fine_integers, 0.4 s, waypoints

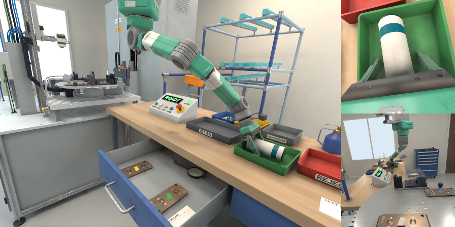R -257 -626 181, -37 -46 -81, -77 63 0, 95. Camera -968 -269 528, 96 8 -28, 10 -99 5
-25684,-62596,18064,10905,-23007,3571,9455

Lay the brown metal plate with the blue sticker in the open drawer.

-22233,-58257,31799,12056,-25435,2175,9455
